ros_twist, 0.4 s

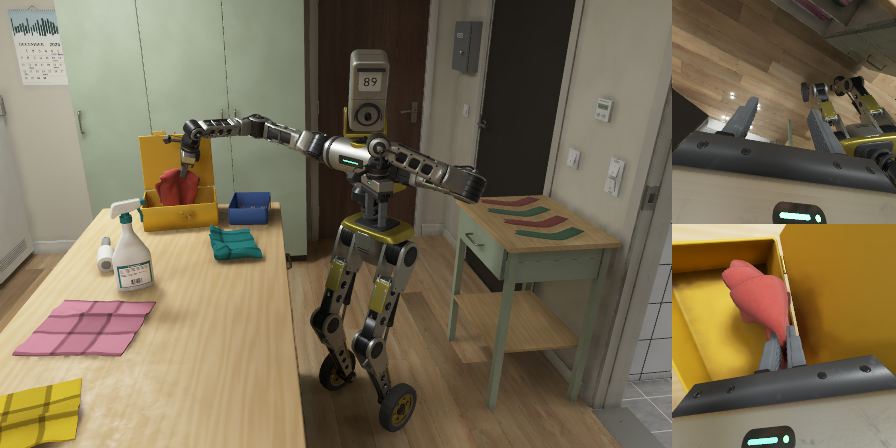R 440 -602 172, 6 -45 -89, -46 -80 38, 9. L 359 330 222, 0 1 -100, -40 -92 -1, 70. Base. Camera 1404 1195 746, -66 -65 -37, -70 71 1

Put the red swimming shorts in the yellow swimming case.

right_twist: {linear: {x: -0.001, y: -0.003, z: -0.035}, angular: {x: -0.04, y: 0.06, z: -0.02}}
right_gripper: {position: 0.005}
left_twist: {linear: {x: 0.000, y: 0.000, z: 0.000}, angular: {x: 0.00, y: 0.00, z: 0.00}}
left_gripper: {position: 0.070}
cmd_vel: {linear: {x: 0.000, y: 0.000}, angular: {z: 0.000}}
